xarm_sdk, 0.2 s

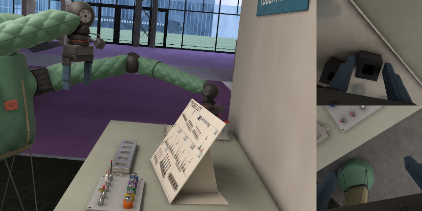R 649 -346 1181, 0 0 -100, 0 -100 0, 110. L 881 557 872, 1 0 -100, -59 -81 0, 46. Base. Camera 1301 -1466 1375, -32 93 -19, 94 34 8
right.set_servo_cartesian([648.8, -346.5, 1180.9, 180.0, 0.0, 0.0])
right.set_gripper_position(850)
left.set_servo_cartesian([881.0, 556.5, 871.5, -179.8, -0.2, -36.4])
left.set_gripper_position(353)
base.move(0.0, 0.0, 0.0)

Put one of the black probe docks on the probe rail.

right.set_servo_cartesian([648.5, -346.6, 1181.0, 180.0, 0.0, 0.0])
left.set_servo_cartesian([880.8, 556.6, 871.7, -179.8, -0.2, -36.4])
left.set_gripper_position(44)
